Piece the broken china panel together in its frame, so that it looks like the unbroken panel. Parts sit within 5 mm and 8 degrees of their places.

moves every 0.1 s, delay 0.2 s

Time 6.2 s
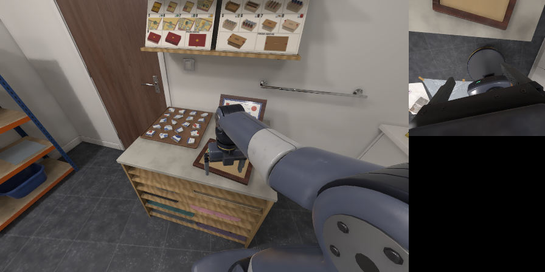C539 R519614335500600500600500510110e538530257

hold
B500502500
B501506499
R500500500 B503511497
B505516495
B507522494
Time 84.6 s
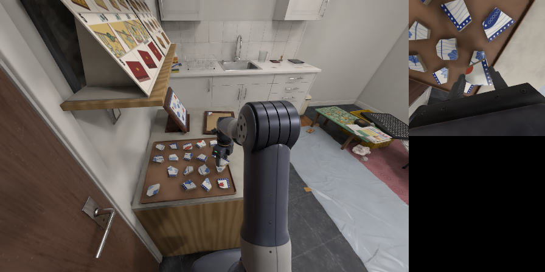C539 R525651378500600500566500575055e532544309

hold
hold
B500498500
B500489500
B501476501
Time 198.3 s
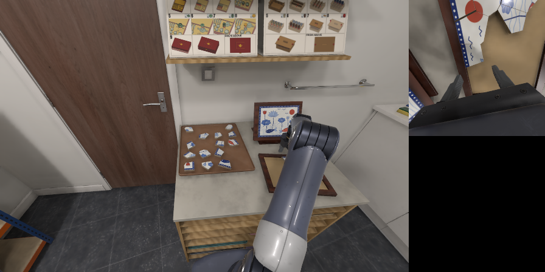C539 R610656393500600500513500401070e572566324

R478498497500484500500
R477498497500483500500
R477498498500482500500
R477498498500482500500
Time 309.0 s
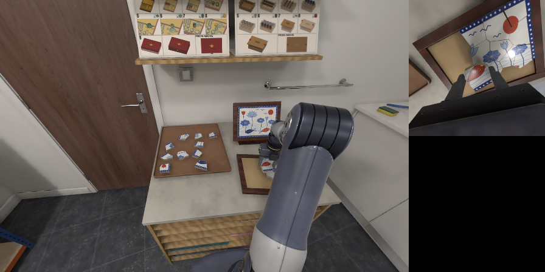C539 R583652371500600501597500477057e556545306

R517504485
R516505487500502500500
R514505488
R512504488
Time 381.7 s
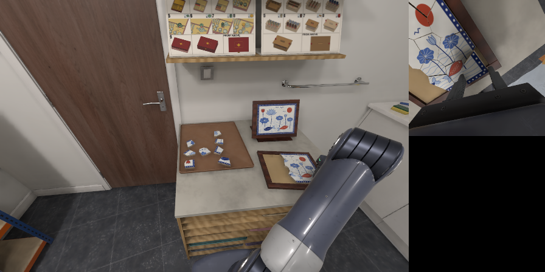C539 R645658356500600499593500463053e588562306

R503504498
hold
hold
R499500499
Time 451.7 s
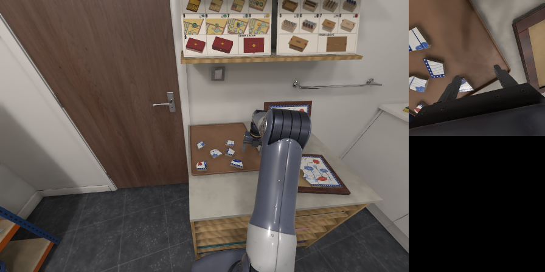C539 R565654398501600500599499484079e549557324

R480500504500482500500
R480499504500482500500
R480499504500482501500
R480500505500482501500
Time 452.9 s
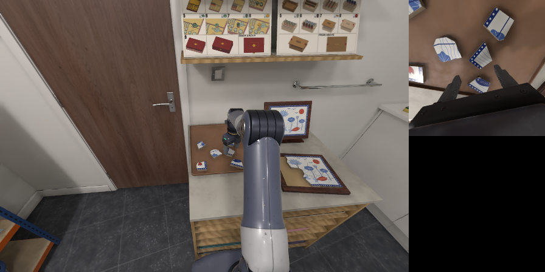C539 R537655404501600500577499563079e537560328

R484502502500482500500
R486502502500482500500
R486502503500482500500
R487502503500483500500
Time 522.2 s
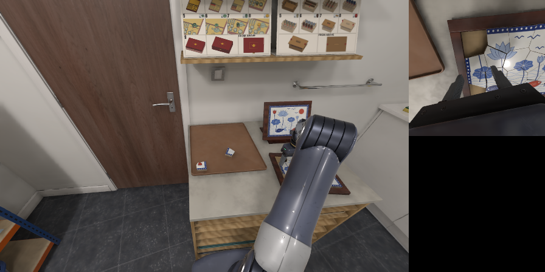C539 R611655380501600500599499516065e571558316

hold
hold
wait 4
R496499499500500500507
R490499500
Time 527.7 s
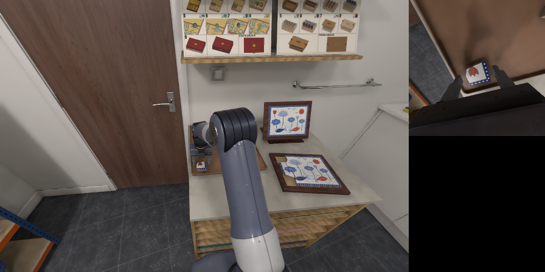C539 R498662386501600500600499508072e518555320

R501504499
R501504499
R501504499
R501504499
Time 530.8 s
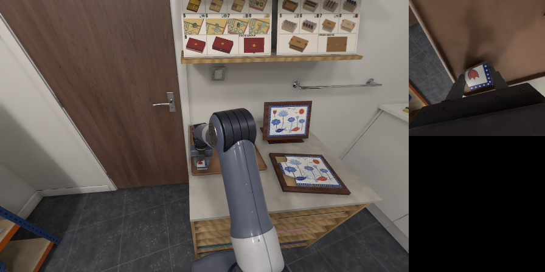C539 R498663386501600500600499508056e518555320

hold
hold
hold
R501498499500501501500
R501496499500502501500
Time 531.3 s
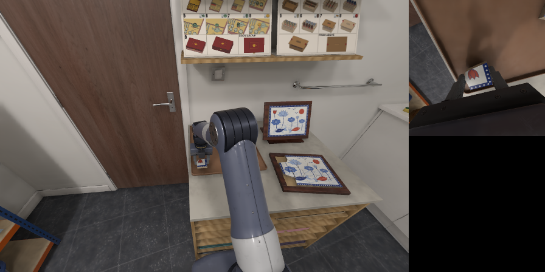C539 R498662386501600499600499508056e518555320

R502495499500505500500
R503494498500507500500
R505492498501509500500
R507492499501512500500
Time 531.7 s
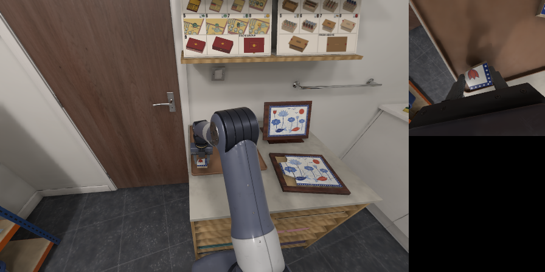C539 R498660386501600499600499501056e519554319

R510492500500514500500
R513493500500516500500
R515493500500517500500
R517494501500517500500
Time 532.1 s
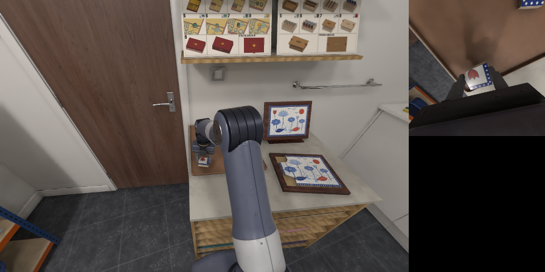C539 R502657386501600500598499480056e521552318

R519494501500517500500
R519495500500517500500
R521495501500517500500
R524495501500517500500
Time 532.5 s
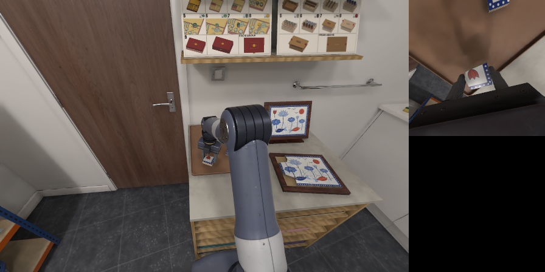C539 R510655386500600500589499455056e525551317

R525496502500517500500
R524496502500517499500
R524496502500517499500
R524497502501517500500
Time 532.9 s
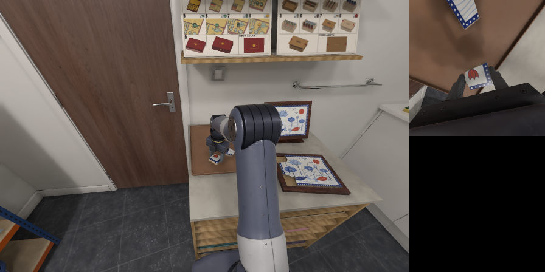C539 R520653387501600499574499433056e529550317

R523497502501517500500
R523497501500517500500
R525497501500518500500
R525498501500517500500
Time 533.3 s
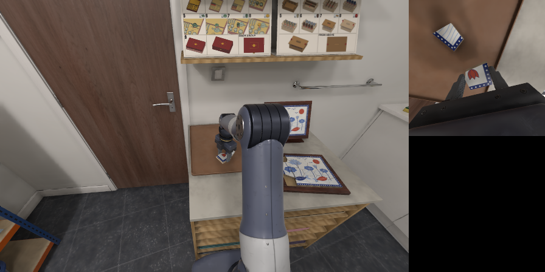C539 R531652389501600500554499416056e534549317

R524497501500517500500
R524496500500517499500
R524496500500517499500
R524497501501517500500
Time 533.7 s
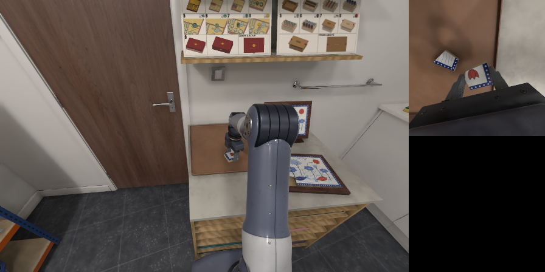C539 R541652389501600499530499405056e539550317

R524499502501517500500
R523500501500517500500
R524500501500517500500
R524499501500517500500
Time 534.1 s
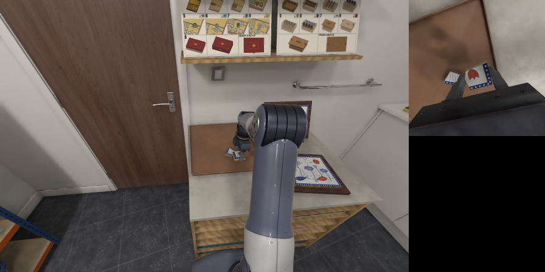C539 R552651390501600499504499400056e543550317

R524498501500517500500
R525498500500517500500
R524499500501517499500
R523500501501517499500
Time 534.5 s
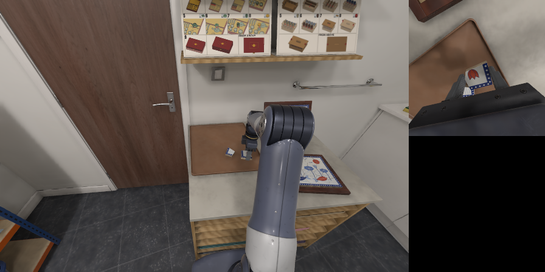C539 R562651391500600499478499403056e548552318

R522500501500517500500
R522500500500517500500
R522501500500517500500
R523500501500517500500
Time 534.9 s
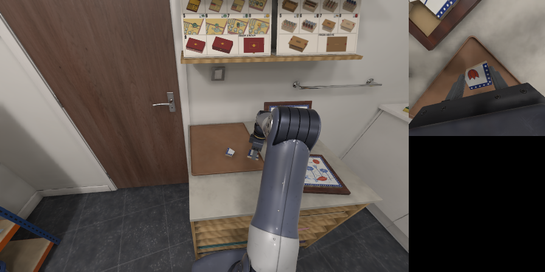C539 R572651391500600500453500412056e552553319

R524500501500517500500
R524500500501517500500
R523500501501517500500
R523499502500517499500
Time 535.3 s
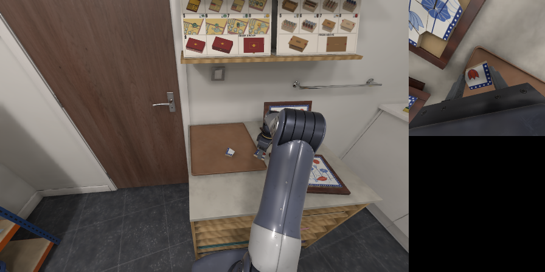C539 R582652392500600500431500427056e557556320

R521500502500517499500
R521500501500517500500
R519500501500517500500
R519502501500518500500
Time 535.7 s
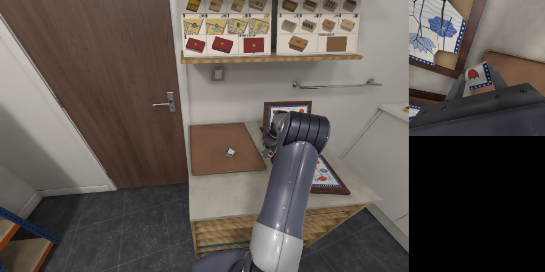C539 R592652393500600500415500448056e562559322

R517502501501517500500
R516502501501516500500
R515502500500516499500
R513503500500515499500
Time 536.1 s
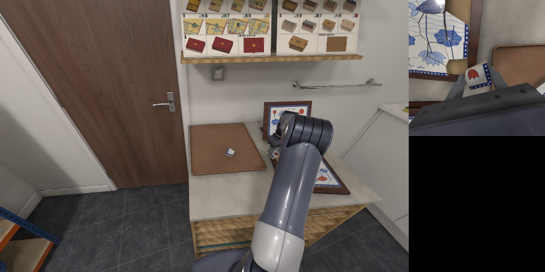C539 R600654394500600500404500472056e566562323

R512503500500513500500
R512503500501512500500
R510503500501510500500
R509502499500508500500
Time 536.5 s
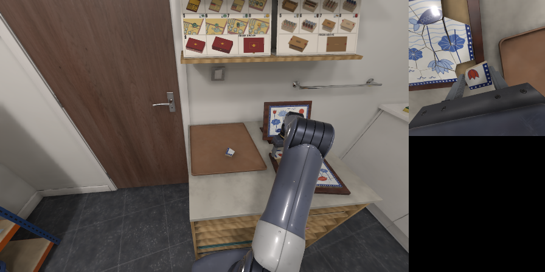C539 R606655394500600500400500493056e569565324

R509502499500506500500
R508502499500505500500
R506501500500504500500
R504502500
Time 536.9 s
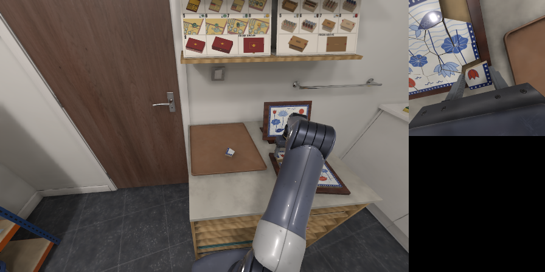C539 R610657394500600500400500503056e572567325

R503502500
R503501500
R503501500
R502502499
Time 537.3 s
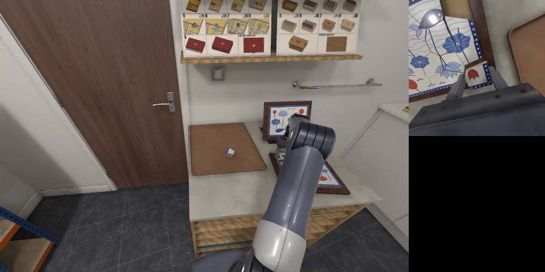C539 R611658395500600500400500505056e573569326

R501501499
R500500499
R500500499
hold
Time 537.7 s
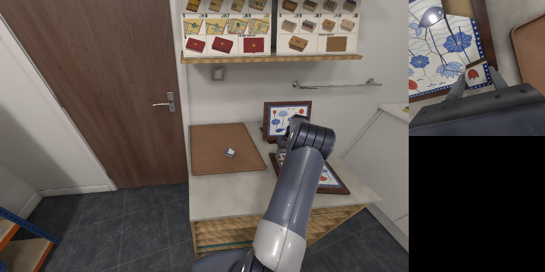C539 R612659395500600500400500505056e573570326

R500500499
hold
hold
hold
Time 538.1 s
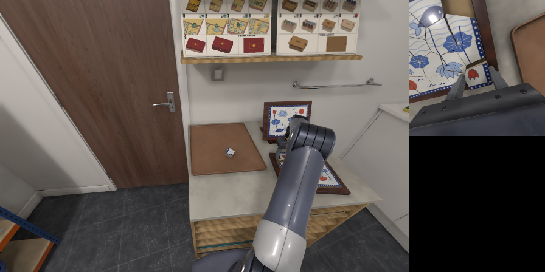C539 R612659395500600500400500505056e573570326

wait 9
R499499499
hold
hold
hold
R499499499
hold
R499501499
R499502498
R499502498
R499502498
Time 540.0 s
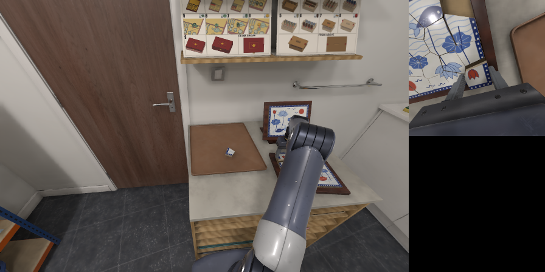C539 R612660395500600500400500505056e573570326

R500503498
R500503498
R500502498
R500500498
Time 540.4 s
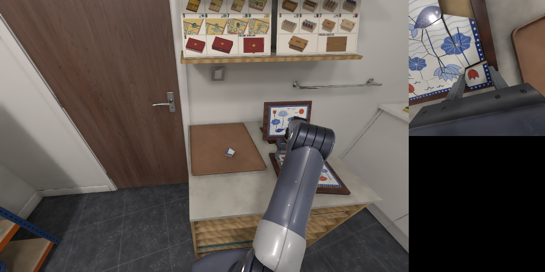C539 R612662394500600500400500505056e573570326

R500499498
R500499498
hold
hold
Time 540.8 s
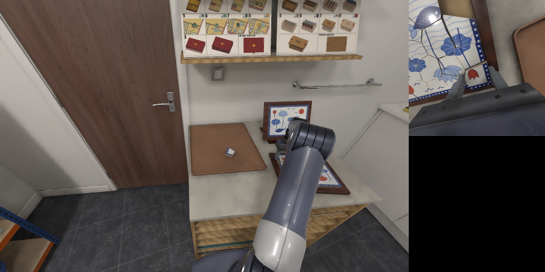C539 R612662394500600500400500505056e573570326

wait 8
R500499499
R501499500
hold
hold
R500499499
hold
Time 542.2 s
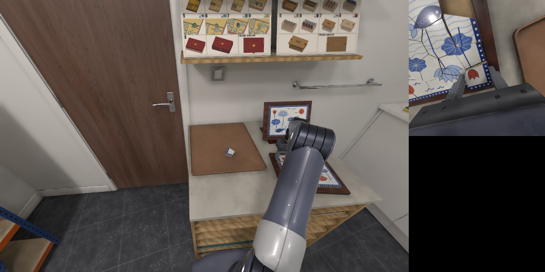C539 R612662394500600500400500505056e574570326

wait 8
R500500499500501500514
R500500499500501500509
hold
hold
R499498499
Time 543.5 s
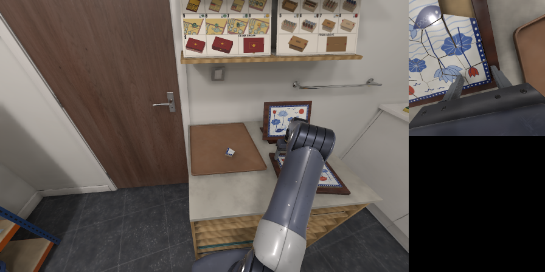C539 R612662394500600500400500506065e574570326

R499496498
R499493498
R500489499
R500486500
R500485500
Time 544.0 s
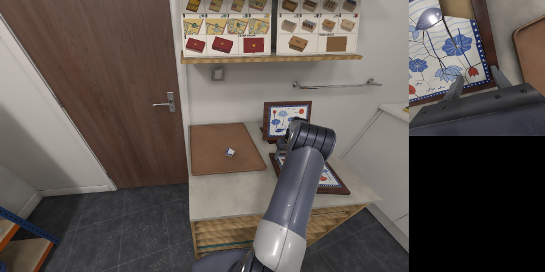C539 R612660394500600500400500506065e573569326

R500488500
R500493500
R500497499
R500498499
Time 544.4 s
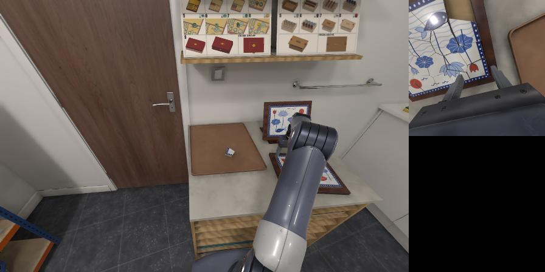C539 R612655394500600500400500506065e573568325

hold
hold
hold
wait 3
R495499500500498500509
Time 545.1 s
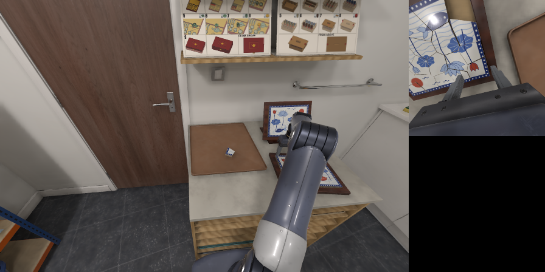C539 R612655394500600500400500506065e573568325

R489498502500495500500
R478497506500492500500
R467497508500489500500
R459498509500486500500
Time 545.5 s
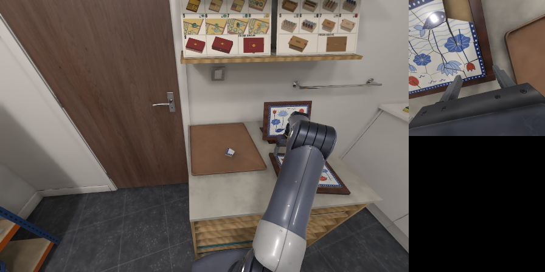C539 R607654396500600500400500499074e570567325

R454498510500484500500
R453497510500483500500
R453495510500483500500
R452496510500483500500
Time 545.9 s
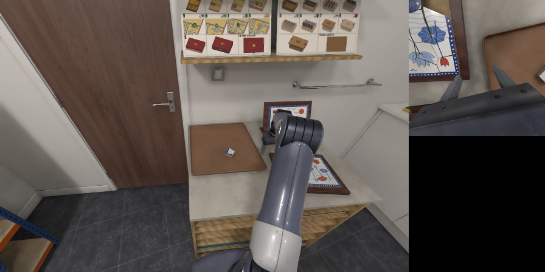C539 R588654400501600499403501475074e561563327

R450499510500483501500
R452501509500483501500
R454502509501483500500
R453504511501484500500
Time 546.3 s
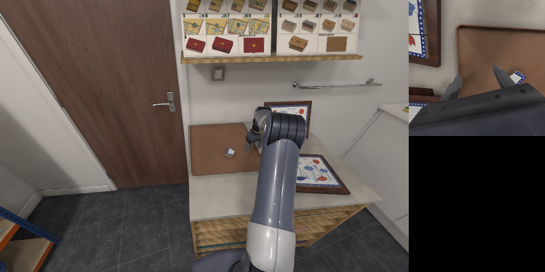C539 R567653405501600499413500451074e551562329

R454505511500485501500
R459507509500489501500
R467507508500493500500
R476507506
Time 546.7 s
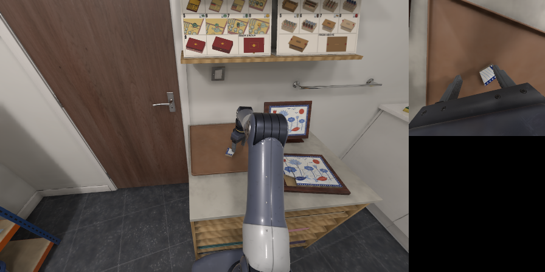C539 R547656409500600500426500433074e541564332

R483509503
R490509501
R496508500
R499506499
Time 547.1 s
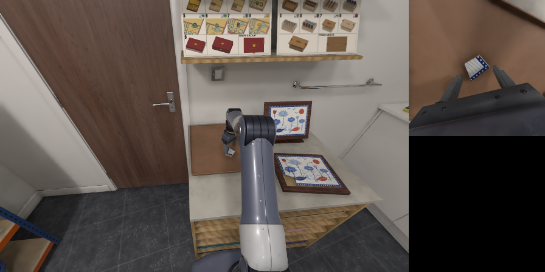C539 R538660412501600500428500431074e537567334

hold
R500500499
hold
hold
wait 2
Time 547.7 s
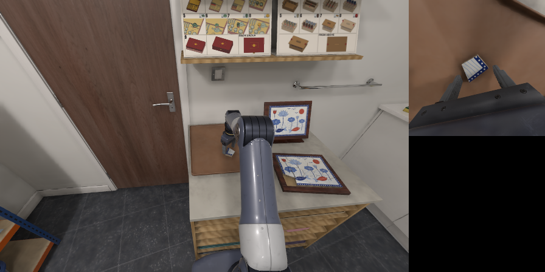C539 R538662412501600500427500431074e537568335

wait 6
R501501499
R501502499
R501504499
R501505498
R501505498
R501504499500499500500
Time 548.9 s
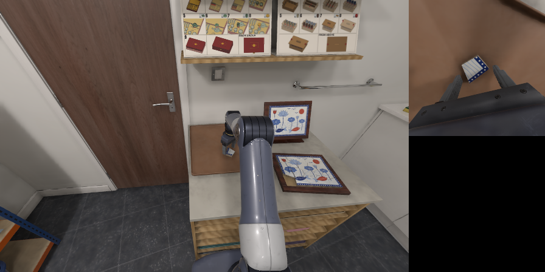C539 R538663411501600500428500431074e537569335

R500504499
R500503499
R500502499
R501501500
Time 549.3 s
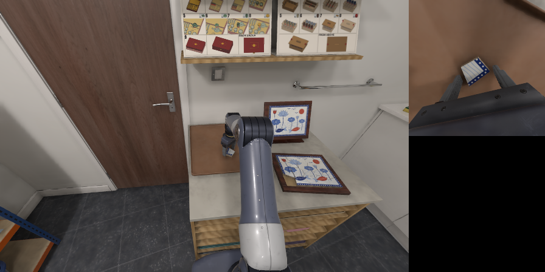C539 R538666411501600500428500431074e537569335

hold
hold
hold
hold
